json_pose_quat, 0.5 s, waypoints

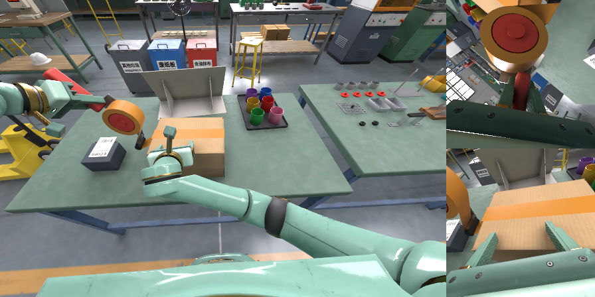R 468 136 968, 85 11 -51, 13 -99 0, 90. L 555 360 1087, 74 -34 -58, 0 87 -50, 22. Base. Head -3 52. Camera 143 -4 1359, 62 -4 -79, -6 -100 0
{"right": {"position": [0.468, 0.136, 0.968], "rotation": [0.033, -0.867, -0.057, -0.495], "gripper": 0.090}, "left": {"position": [0.555, 0.360, 1.087], "rotation": [0.394, -0.104, 0.882, -0.237], "gripper": 0.022}, "base": [0.000, 0.000, 0.000], "head": [-0.057, 0.906]}

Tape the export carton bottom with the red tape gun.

{"right": {"position": [0.470, 0.136, 0.959], "rotation": [0.032, -0.872, -0.058, -0.485]}, "left": {"position": [0.558, 0.359, 1.086], "rotation": [0.393, -0.106, 0.881, -0.241], "gripper": 0.000}, "head": [-0.059, 0.905]}
